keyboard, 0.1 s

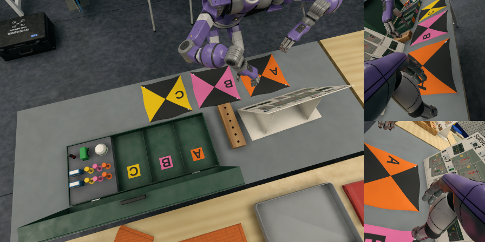R 319 905 600, -1 100 0, 99 1 -12, 59, tips 15 10 124, 21 84 125, 4 84 125, -12 85 122. L 587 914 843, 0 100 0, 75 0 66, 59, tips 15 -10 124, 21 -84 125, 4 -84 125, -12 -85 122. Base. Camera 1022, -2 93 38, 100 2 0

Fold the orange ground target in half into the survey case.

R> d21 f8 w3 q3 L> a18 f6 s4 e4
